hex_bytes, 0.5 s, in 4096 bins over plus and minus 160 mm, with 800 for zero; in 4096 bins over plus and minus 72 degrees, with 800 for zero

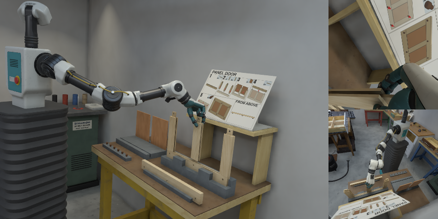R 203 322 1365, 32 88 -35, 78 -3 63, 14, tips 15 29 125, 24 58 127, 6 59 125, -10 43 56, -22 42 51. Base. Camera 607, 1 19 98, 100 -8 0

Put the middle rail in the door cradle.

8407FC885800800800FFA800800800800800800800800800800800800800800800800800800
